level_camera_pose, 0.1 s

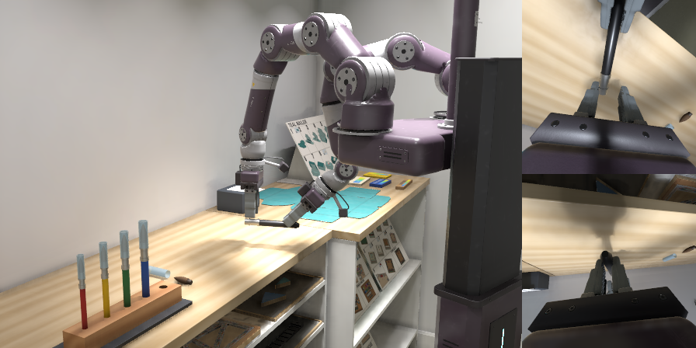R 81 454 1564, -70 71 11, -16 0 -99, 16. L -26 430 1573, -2 100 0, -17 -1 -99, 36. Base. Camera 1396, 0 20 98, 100 0 0
R520613641430571511484500401016 L494607643498600500483499401036 B500500500

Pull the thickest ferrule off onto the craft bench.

R520613641430571511484500401000 L495609645499600500484500401036
